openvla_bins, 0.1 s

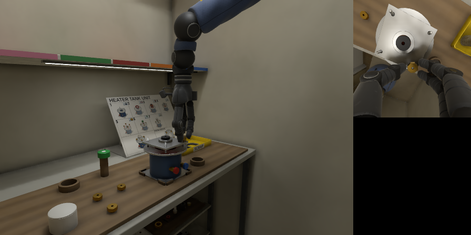R 22 59 742, 0 99 17, 34 -16 93, 26, tips 0 -25 177, 15 24 178, -15 24 178. Base. Camera 344, 1 -99 -17

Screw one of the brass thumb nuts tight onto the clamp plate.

128 129 128 128 110 125 44 128 128 128 128 128 128 128 128 128 128 128 128
